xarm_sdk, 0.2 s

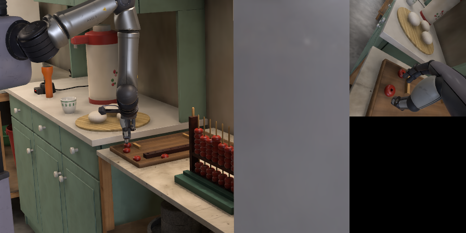R 366 -219 58, 0 0 -100, 77 64 0, 40, tips 13 13 105, 20 66 105, 5 66 106, -8 33 55. Base. Camera -1053 -1510 628, 77 59 -25, 60 -80 -3
arm.set_servo_cartesian([365.5, -219.5, 58.3, 179.9, 0.1, 130.0])
arm.set_gripper_position(425)
arm.move_thumb(12.5, 12.7, 104.6)
arm.move_index(20.1, 65.5, 105.5)
arm.move_middle(5.4, 65.6, 105.6)
arm.move_ring(-8.5, 33.4, 55.2)
base.move(0.0, 0.0, 0.0)

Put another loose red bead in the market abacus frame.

arm.set_servo_cartesian([366.2, -219.0, 54.3, 179.8, 0.1, 129.9])
arm.set_gripper_position(423)
arm.move_thumb(12.4, 12.6, 104.6)
arm.move_index(20.1, 65.3, 105.7)
arm.move_middle(5.4, 65.7, 105.6)
arm.move_ring(-8.5, 33.4, 55.3)
